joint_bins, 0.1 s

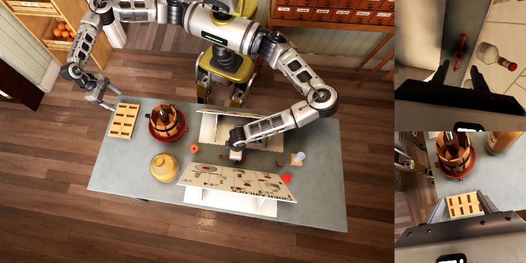R joints 111 52 -117 73 -49 86 85, 486 -291 1084, -16 41 -90, 94 35 0, 76. L joints 110 53 -131 109 -86 63 -17, 413 264 945, 0 0 -100, 93 38 1, 51. Torso joints 477. Base. Camera 717 320 1922, -30 -24 -92, -50 87 -7

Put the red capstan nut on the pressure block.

128 128 128 128 128 129 128 176 120 128 131 127 123 126 130 117 127 128 128 128
